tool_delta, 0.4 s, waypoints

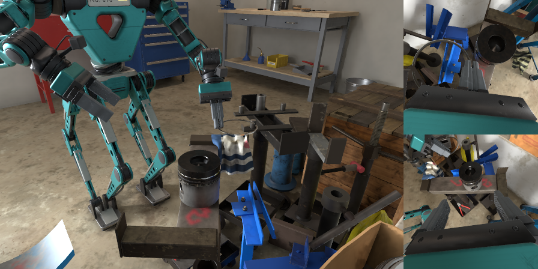R -221 232 611, 73 67 9, 12 0 -99, 94. L 51 335 734, 11 82 -57, -99 7 -10, 3. Camera 1000, 0 45 89, 100 0 0

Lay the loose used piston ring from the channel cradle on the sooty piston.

R500500500501499500500 L534583533482500526497
